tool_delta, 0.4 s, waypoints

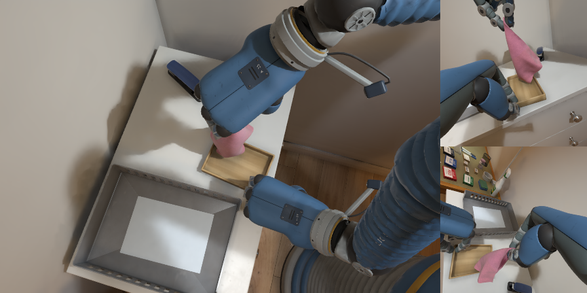R 24 575 244, -11 98 18, -84 1 -54, 0, tips 28 63 197, 31 89 199, 11 72 102, -18 69 91. L 111 787 141, -12 95 30, 93 21 -30, 0, tips 27 -62 198, 30 -88 200, 11 -72 102, -19 -69 90. Camera 817, 0 95 31, 100 0 0

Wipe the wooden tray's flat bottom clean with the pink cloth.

R495492459506501532500t500509497i501492497m500500500r500500500 L500500500500500500500t501494498i501510497m500500500r500500500
